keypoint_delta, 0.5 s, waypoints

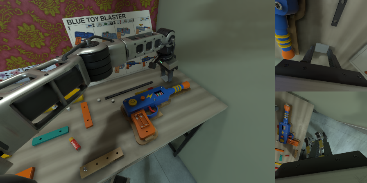R 322 92 138, 0 100 0, 89 0 -46, 15. L 152 358 471, 23 97 12, -46 0 89, 44. Base. Head 12 45. Camera 379, 0 71 71, 100 0 0

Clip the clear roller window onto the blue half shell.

R500500500500500500500500500 L499500499507500490495500511 B500500500
